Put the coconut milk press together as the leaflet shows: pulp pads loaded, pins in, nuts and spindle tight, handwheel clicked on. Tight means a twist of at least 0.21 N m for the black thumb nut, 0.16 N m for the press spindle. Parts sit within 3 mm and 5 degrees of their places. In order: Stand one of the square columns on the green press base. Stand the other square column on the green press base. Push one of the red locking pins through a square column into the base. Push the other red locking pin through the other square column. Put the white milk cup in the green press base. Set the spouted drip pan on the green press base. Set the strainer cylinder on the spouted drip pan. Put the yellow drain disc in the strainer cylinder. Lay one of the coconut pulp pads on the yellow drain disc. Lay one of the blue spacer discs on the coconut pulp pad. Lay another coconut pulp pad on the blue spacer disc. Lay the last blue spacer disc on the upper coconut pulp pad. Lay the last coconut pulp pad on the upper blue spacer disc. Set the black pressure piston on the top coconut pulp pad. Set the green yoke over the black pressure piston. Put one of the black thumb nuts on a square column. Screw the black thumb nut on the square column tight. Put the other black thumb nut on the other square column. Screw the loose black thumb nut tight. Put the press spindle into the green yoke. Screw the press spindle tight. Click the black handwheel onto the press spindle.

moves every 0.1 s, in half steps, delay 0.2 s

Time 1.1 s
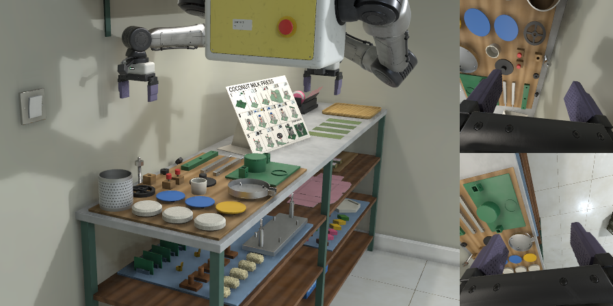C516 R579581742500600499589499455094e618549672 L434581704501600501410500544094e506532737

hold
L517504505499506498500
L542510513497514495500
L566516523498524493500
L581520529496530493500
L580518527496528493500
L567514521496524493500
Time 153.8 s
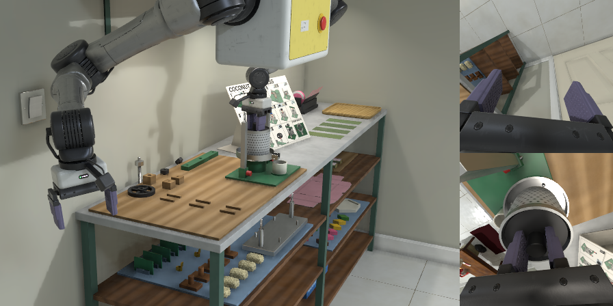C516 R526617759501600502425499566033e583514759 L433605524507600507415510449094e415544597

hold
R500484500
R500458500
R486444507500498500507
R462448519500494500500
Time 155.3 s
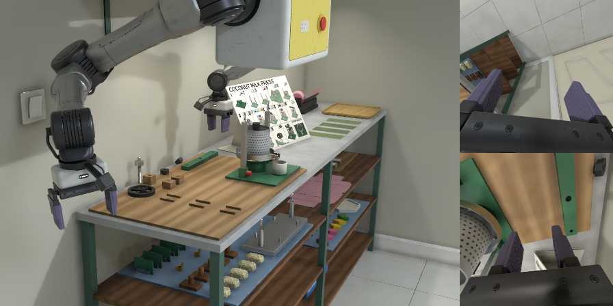C516 R491626779501600501415501552045e559535760 L433605524507600507415509449094e415544597

R447576530502490501500
R462566521501492502500
R478546515
R492522508502498501500
hold
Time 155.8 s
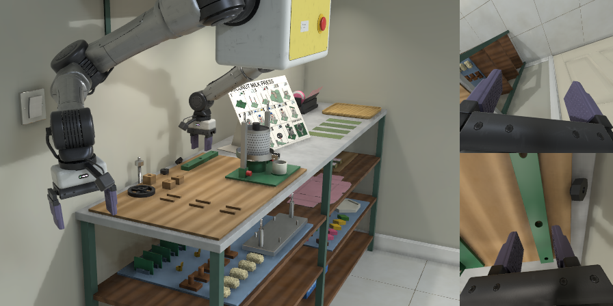C516 R476645787500600500411500545045e533552751 L433605524507600507415509449094e415544597

hold
hold
hold
R501522496502500499500
R500544494
R498552491
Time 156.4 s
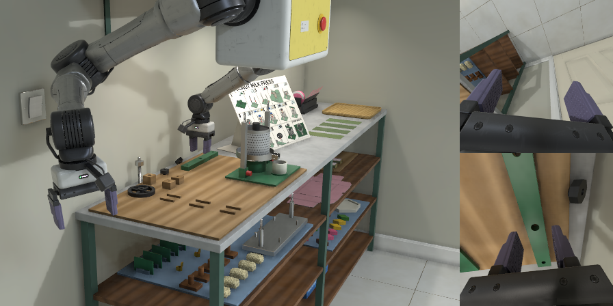C516 R475647787500600501411499545045e530554749 L433605524507600507415510449094e415544597

R499542498
R499522502
hold
R502502501
R502502501500500500477
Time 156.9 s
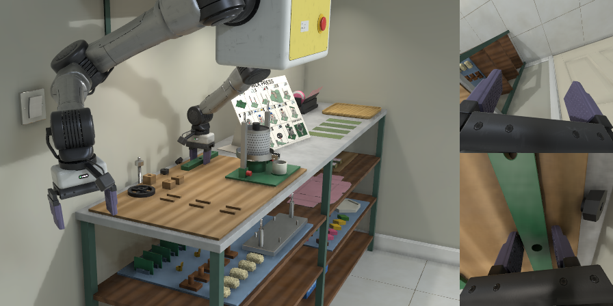C516 R475657786500600502411499545045e520561741 L433605524507600507415509449094e415544597

hold
hold
hold
R501502498
hold
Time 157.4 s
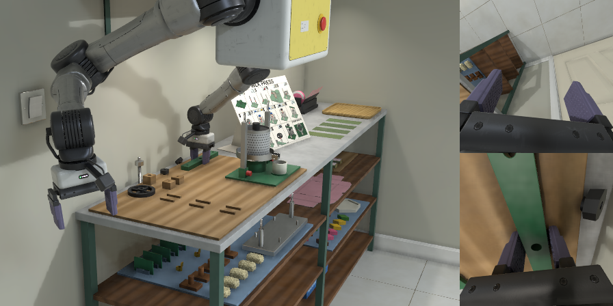C516 R476657787500600502410499545033e520561740 L433605524507600507415510449094e415544597

R501498498
R500480500
R499460502
R497448505
R497446505e536466536
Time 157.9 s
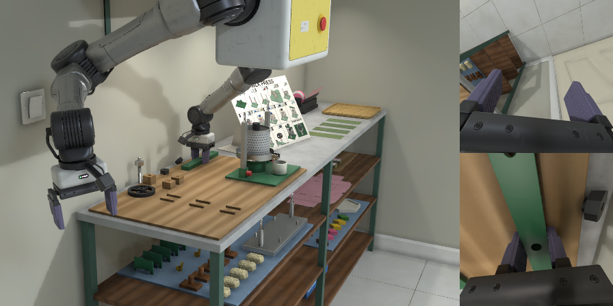C516 R476656786500600502411500545032e522560742 L433605523507600507415509449094e415544597

R498464501e519476523
Re506490510
hold
hold
hold
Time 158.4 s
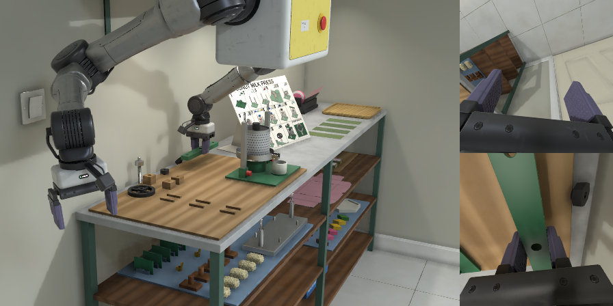C516 R476647786500600502411500545032e530554749 L433605524507600507415510449094e415544597

hold
R498494506
R497494505
hold
hold
hold
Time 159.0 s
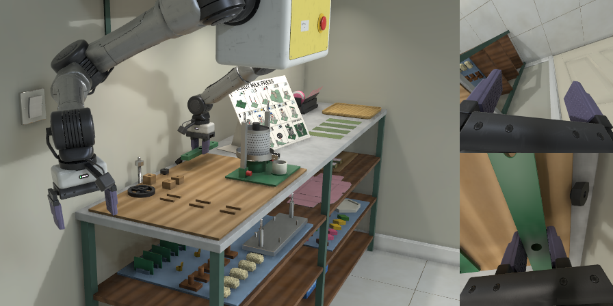C516 R475647787500600502411499545032e530554749 L433605523507600507415509449094e415544597

R511468497
R523438490
R541420486
R549414478
R555412471
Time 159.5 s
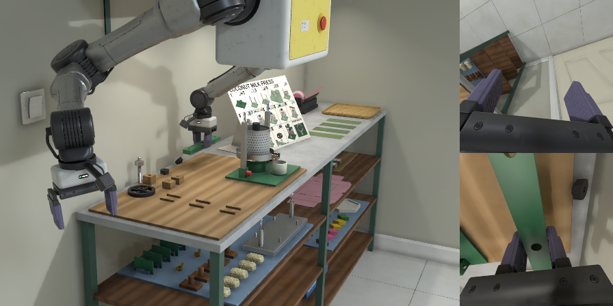C516 R479639785500600502411499545032e537550753 L433605524507600507415510449094e415544597

R559412470498500499500
R562414468
R564416467
R565420465
R567424466
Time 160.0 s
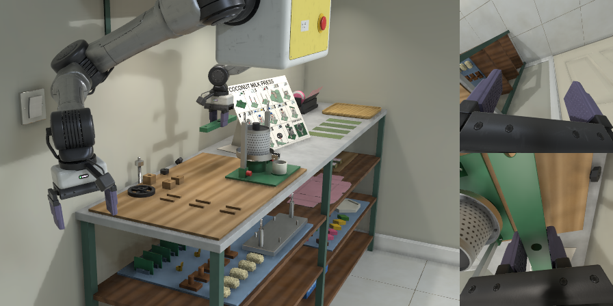C516 R494617776500600502411499545032e561532761 L433605524507600507415510449094e415544597

R569426464
R572426463498500499500
R575434459
R575446459
R562474467498498499500
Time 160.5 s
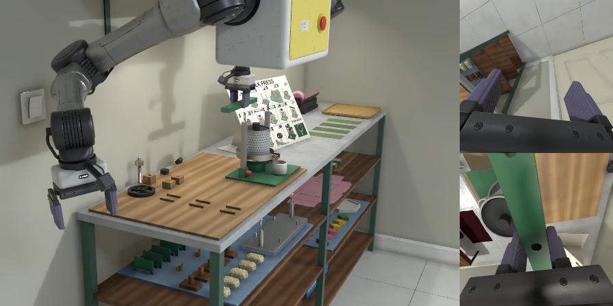C516 R513597766500600501411500545032e581511760 L433605524507600507415510449094e415544597

R545500477
R524506488
hold
hold
hold
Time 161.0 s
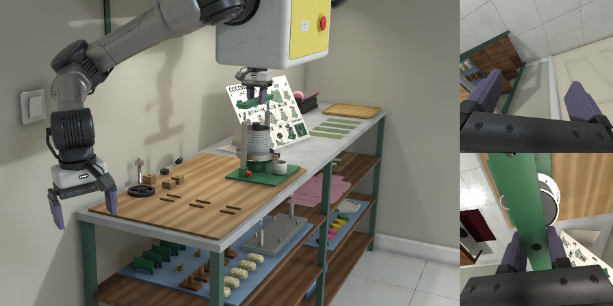C516 R526594759500600501410500544032e589499757 L433605523507600507415509449094e415544597

hold
hold
R500496500
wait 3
R500506500
R502516499
R501518498502502501500
R499512502
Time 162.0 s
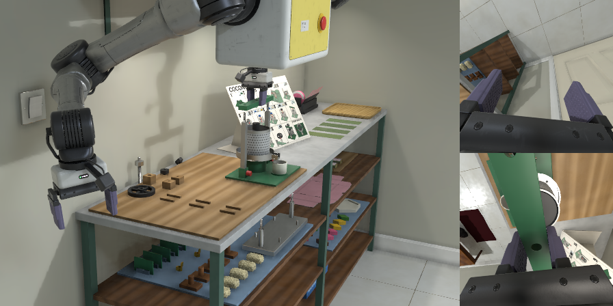C516 R526596759500600500410500544032e589499757 L433605524507600507415509449094e415544597

R499504502
hold
hold
hold
R501508502
R501520502
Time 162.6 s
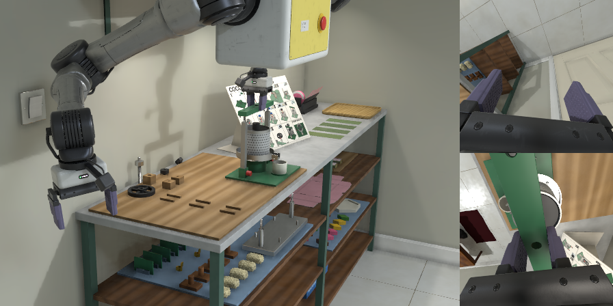C516 R526599759500600501411500545031e588502758 L433605524507600507415509449094e415544597

R500524500
R502524501500500500515
R502514501500500500513
R502504501
hold
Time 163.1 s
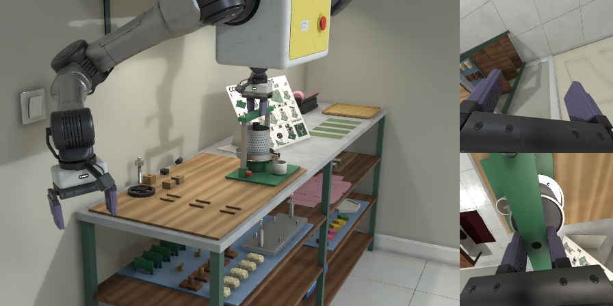C516 R526605759500600501411499545031e586505758 L433605524507600507415509449094e415544597

hold
hold
hold
hold
R500472500
R492446498
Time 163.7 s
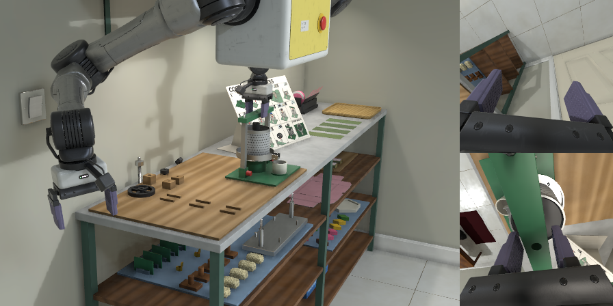C516 R526606759500600501411500545045e586506758 L433605524507600507415510449094e415544597

R456454495
R418480491
R398502488500506500500
R396516488500512500500e431574517
R404524490499524502500e427570512
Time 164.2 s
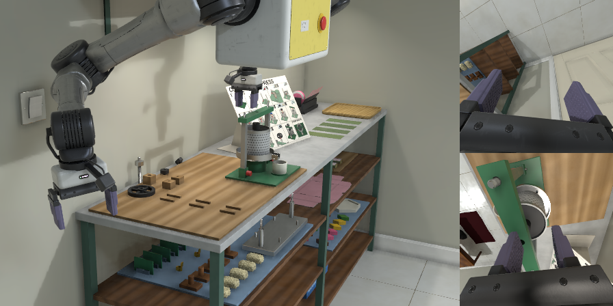C516 R514597757500600501411500545045e584507759 L433605524507600507415509449094e415544597

R409528491501534502500
R418536489499538502500
R418538489499538504500
R420542492501538504500
R421546492501538502500
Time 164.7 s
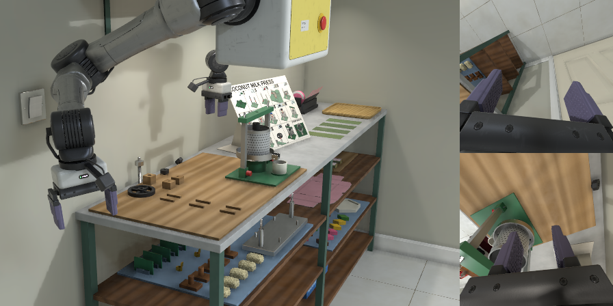C516 R489605755499600501427499568045e565526762 L433605524507600507415509449094e415544597

R424550491499538502500
R426552489499536504500
R432556491501536504500
R436560492501538504500
R440564493499538504500
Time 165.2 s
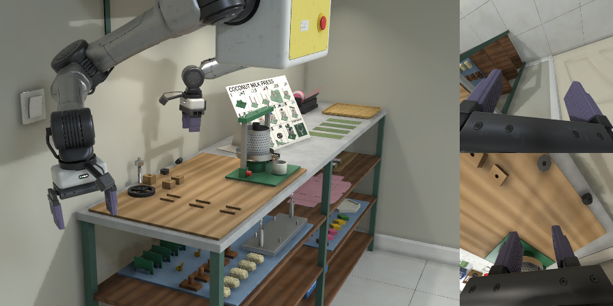C516 R468619752497600501456498590045e547542757 L433605524507600507415509449094e415544597

R444568494499538504500e439544464
R450574495499538504500e440542460
R455574497499536504500
R468566498499530504500
R478552498499524502500
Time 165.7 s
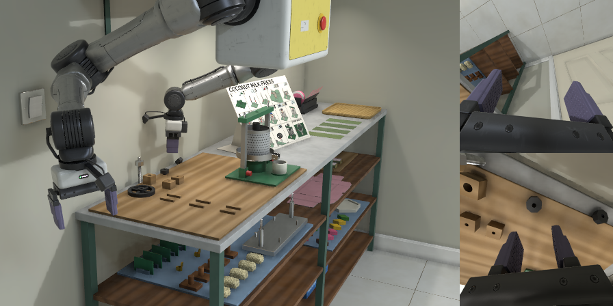C516 R452638750495600501491498600045e529556747 L433605524507600507415509449094e415544597

R490530499499514502500
hold
hold
hold
R499518502
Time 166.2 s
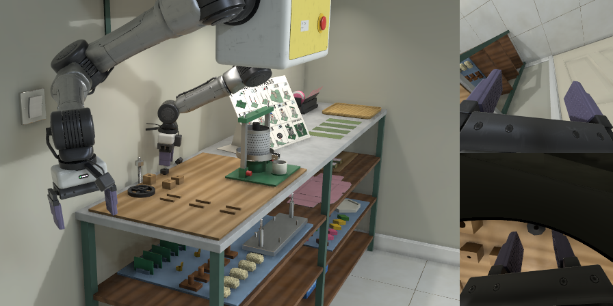C516 R448647749493600501506499600045e521562739 L433605524507600507415509449094e415544597

R499534502
R499538498
R498532499
R498526501
R500518500
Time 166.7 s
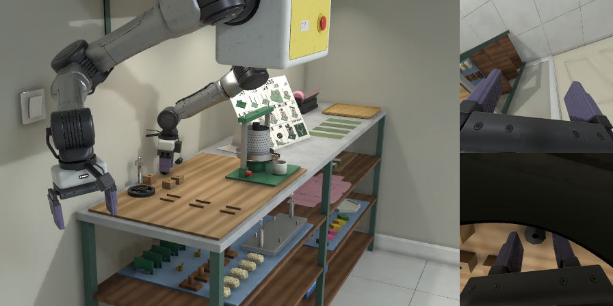C516 R448654749493600501506499600045e519564736 L433605524507600507415509449094e415544597

R500508500
hold
hold
R500500500499500502476
hold
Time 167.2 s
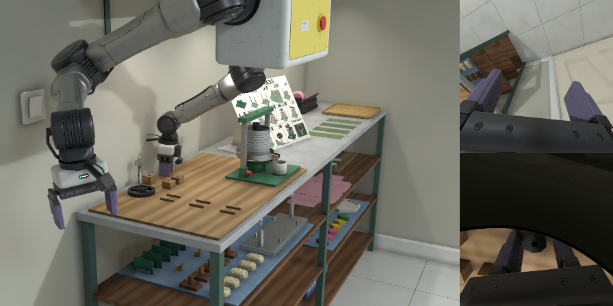C516 R448657750493600501506499600045e516566733 L433605524507600507415510449094e415544597

hold
hold
hold
hold
R500498500
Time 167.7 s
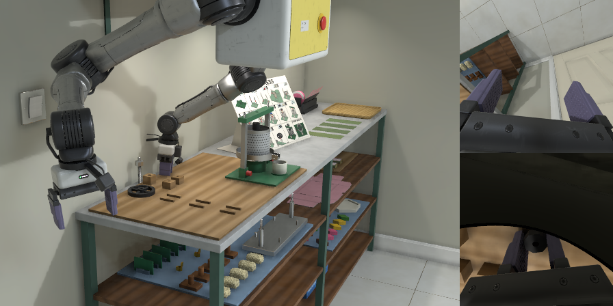C516 R448657749492600501506500600029e517566733 L433605524507600507415510449094e415544597

R502480499
R502460501501500498490
R503454503
R500460500
R501478498
R500492500
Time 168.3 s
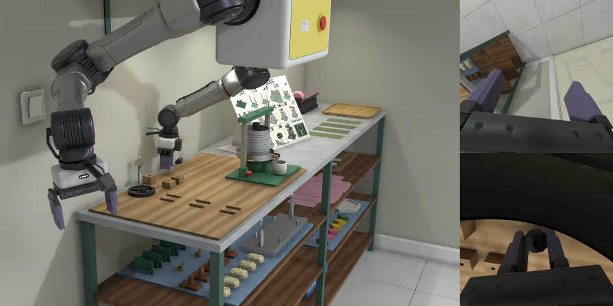C516 R449650750493600501506499600028e521563738 L433605524507600507415510449094e415544597

hold
hold
hold
hold
R509488496500490500500
R522474495500478500500
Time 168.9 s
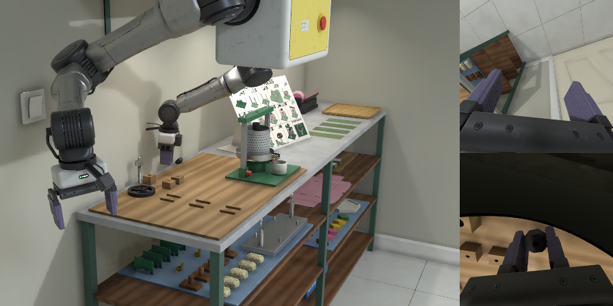C516 R449647749493600501506499600028e522562739 L433605524507600507415509449094e415544597

R540458496502464499500e545468541
R551444493501452496500
R561434489501446496500
R565432488501442498500
R569432487499440498500
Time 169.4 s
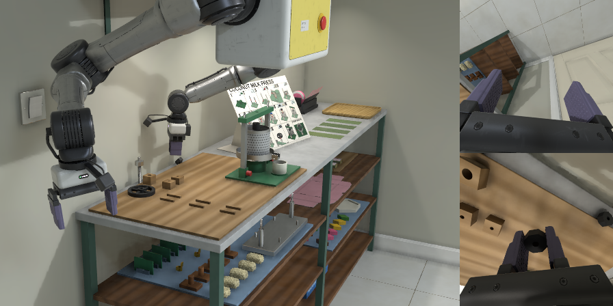C516 R458636748494600501475498597028e531556747 L433605524507600507415510449094e415544597

R569434489499438496500
R569434489499438496500
R571434487499440498500
R574436486499440498500
R575436488499438498500
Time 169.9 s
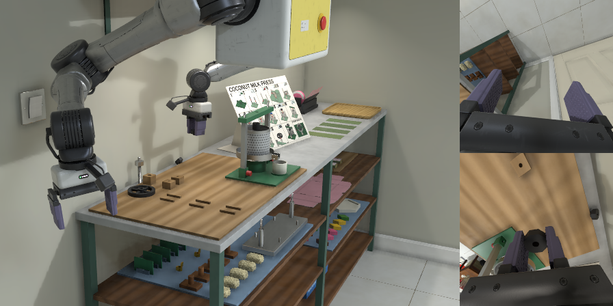C516 R476617745497600499426498567028e549541758 L433605524507600507415510449094e415544597

R573438488498440499500
R576440487498440499500
R578442485496440499500
R578446485496440499500
R576460487496444499500
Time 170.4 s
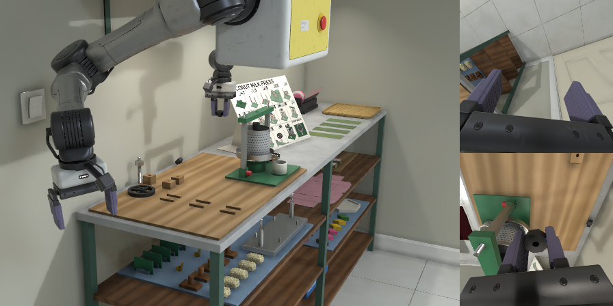C516 R496600741499600497401499516028e567524762 L433605524507600507415510449094e415544597

R569474487496450499500
R550496492498462499500
R526514494498474499500
R509514496
hold
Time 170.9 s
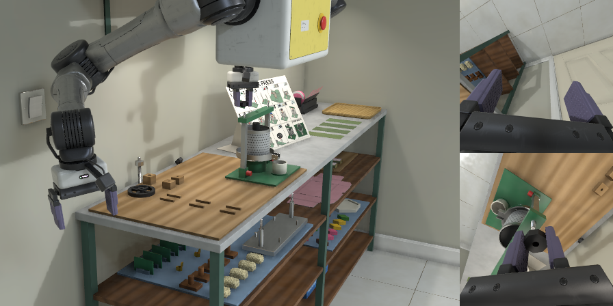C516 R513593738501600494404500471028e582510760 L433605524507600507415510449094e415544597

R501500502500500500500
hold
R500500500
hold
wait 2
R501500498
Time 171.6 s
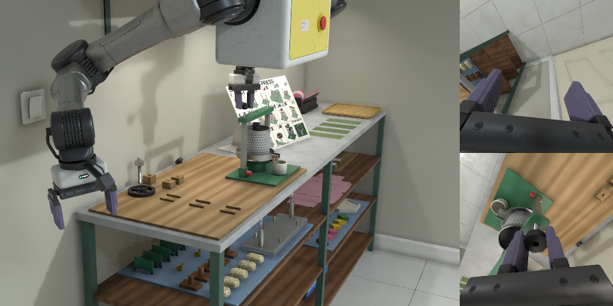C516 R514594738502600494405500468028e582510760 L433605524507600507415510449094e415544597

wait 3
R501508498498500501500
R501518498496500501500
R501520498
R498518499
hold
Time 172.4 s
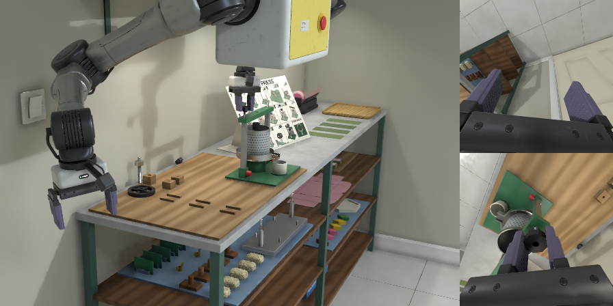C516 R514597737501600492405499468028e582510760 L433605524507600507415510449094e415544597

R500504500
hold
hold
R500506500
R500510500500500500514
R499508498500500500511
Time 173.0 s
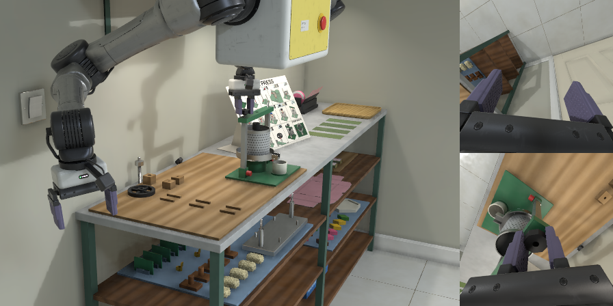C516 R514599737501600492405499468028e581512760 L433605524507600507415510449094e415544597

R499502498
hold
hold
hold
hold
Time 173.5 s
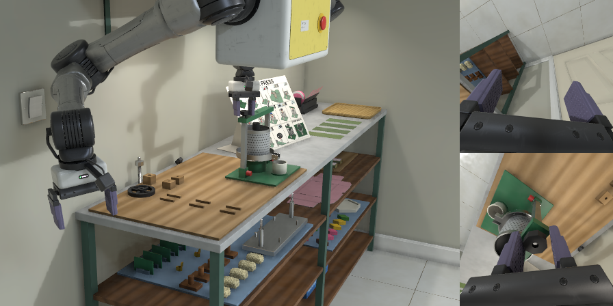C516 R514600737501600492405499468040e580513760 L433605524507600507415509449094e415544597

hold
R500482500
R500464500
R499458502506500502500
R500462500510498503500
R503478497512498503500
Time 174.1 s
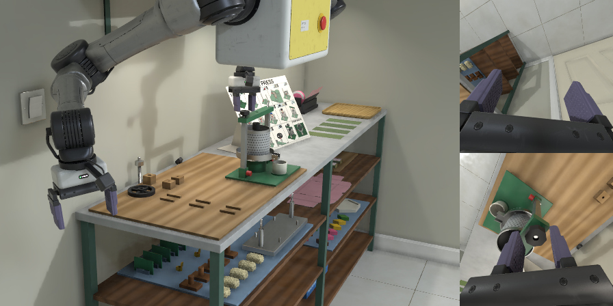C516 R514595737501600492405499468039e581511760 L433605524507600507415510449094e415544597

R501492496512498503500
hold
R501500498502500501500
hold
hold
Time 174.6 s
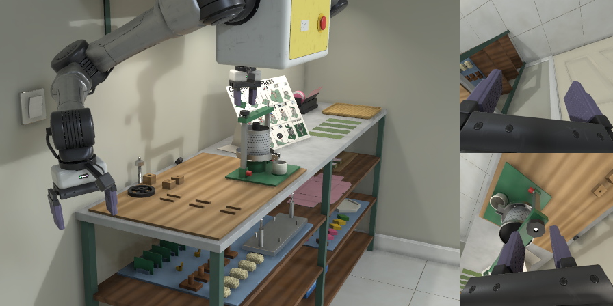C516 R514591737499600501406499467039e583508760 L433605524507600507415509449094e415544597

R500516500
R500530500
R500532500
R499526502
R500520500
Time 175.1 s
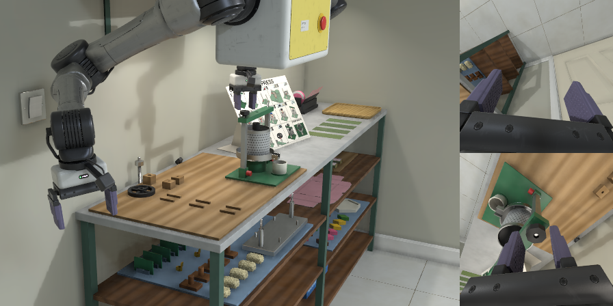C516 R514595736499600501406499467039e582510760 L433605524507600507415509449094e415544597

R500514500
R500508500
hold
hold
R500500500500502500482
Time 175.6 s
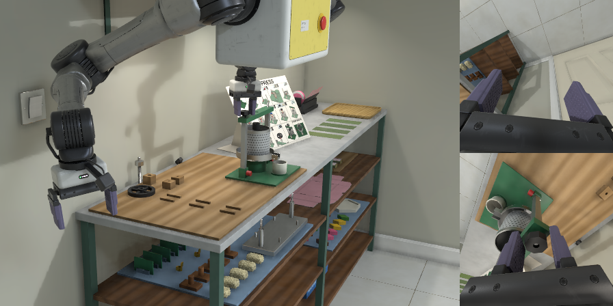C516 R514599736499600501406499467039e581513760 L433605524507600507415509449094e415544597

hold
R500500500500500500500
hold
hold
hold
R500500500500508500500
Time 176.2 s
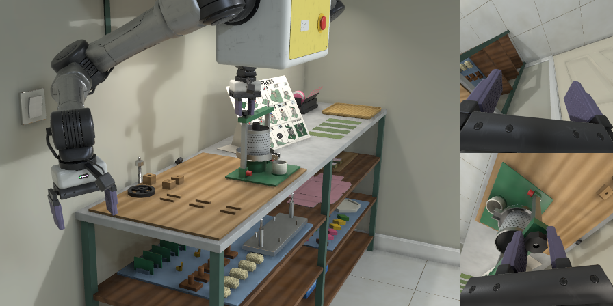C516 R514599736499600501406499467029e581513760 L433605524507600507415510449094e415544597

R500500500500546500500
R500500500500586500490
R500500500500604500500
R500500500500608500500
R500500500500608500500
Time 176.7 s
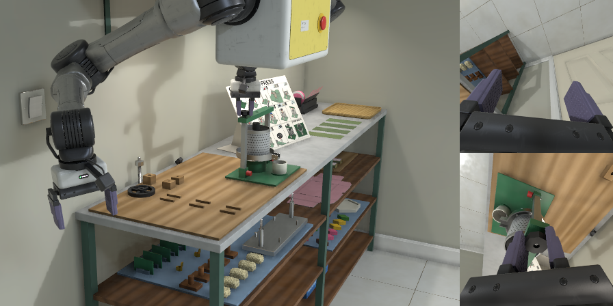C516 R514599737499600501400499501028e581513760 L433605524507600507415509449094e415544597

R500500500500608500500
R500502500500608500500
R500502500500608500500
R500502500500608500500
R501502498500608500500
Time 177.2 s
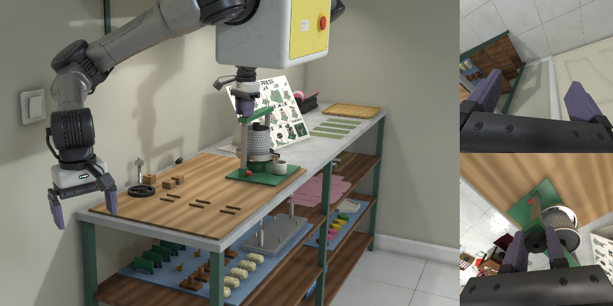C516 R515600737501600502450499586028e581513760 L433605524507600507415510449094e415544597

R501502498500608500500
R502502499498608499500
R500502500498608499500
R501502498500608500500
R501502498500608500500e495496503
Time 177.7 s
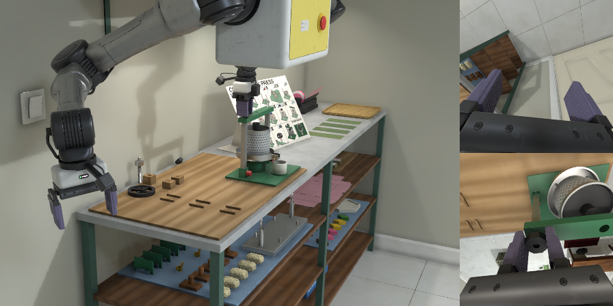C516 R516600736501600500549499587028e581514760 L433605524507600507415510449094e415544597

R501502498498606499500
R500502500498608499500
R501502498500608500500
R501502498500608500500
R501502498500602500515
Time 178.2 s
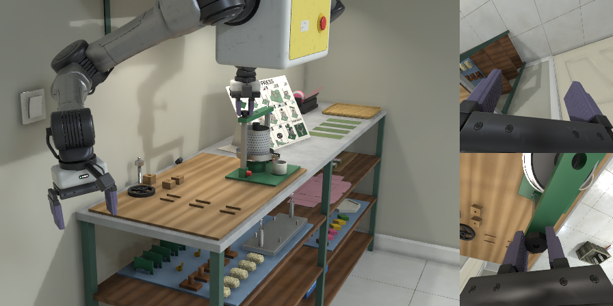C516 R515600735501600499600499503028e581513760 L433605524507600507415510449094e415544597

R501502498499568502510
R501502498499530502500
R500502500500510500500
R499500502
hold
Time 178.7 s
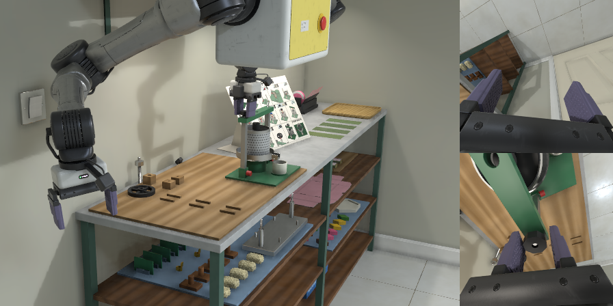C516 R515600734499600499576500436042e581514760 L433605524507600507415509449094e415544597

hold
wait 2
R500500500500454500500
R500498500500406500500
R500498500500392500500
R500500500500392500500
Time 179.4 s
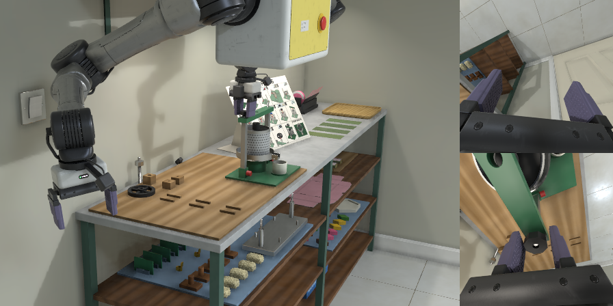C516 R515600735500600499584500446038e581514760 L433605524507600507415510449094e415544597

R498500499500390500500
R498500499500390500500
R500500500501390498500
R500500500501390498500
R500500500500392500500
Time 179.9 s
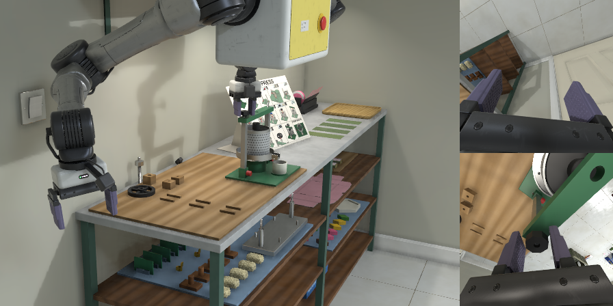C516 R516600735501600499589500545038e581513760 L433605524507600507415510449094e415544597

R500500500500392500500
R500500500500390500500
R498500499500390500500
R500498500500392500500
R500498500500392500500
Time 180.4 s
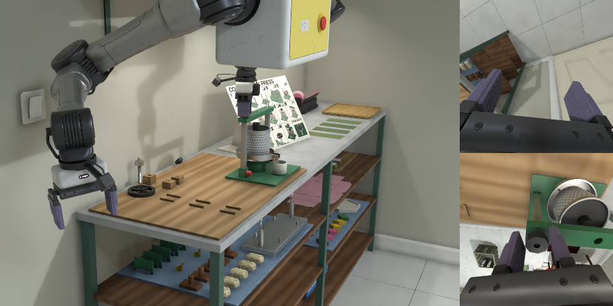C516 R516600736501600501505499600038e581514760 L433605524507600507415510449094e415544597

R500500500500390500500
R500500500500390500500
R500500500500390500500
R500500500500392500500
R500500500500392500500
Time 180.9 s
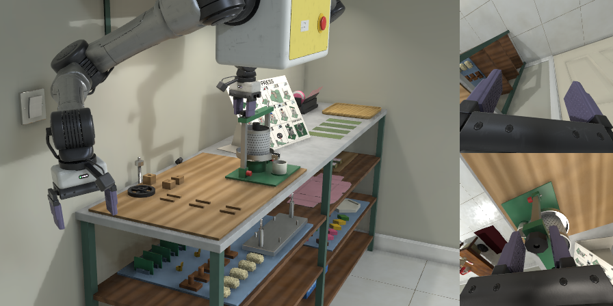C516 R515600737500600501416499554038e581513760 L433605524507600507415509449094e415544597

R500500500500390500500
R500500500500390500500
R500500500500392500500
R500500500500390500500
R500500500500390500500
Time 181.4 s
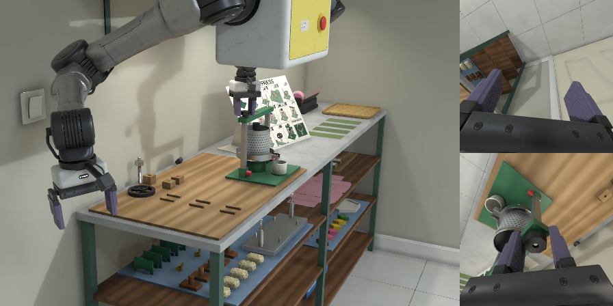C516 R514600736499600501411499454038e581513760 L433605524507600507415510449094e415544597

R500500500500390500500e495494503
R500500500500398500500
R499500502500432500500
R502500499500470500500
R500500500500490500500
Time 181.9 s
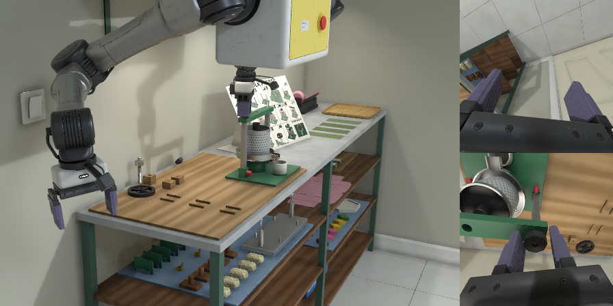C516 R513599735499600500493500400038e580513760 L433605524507600507415509449094e415544597

hold
hold
R500500500500500500483
hold
hold
hold
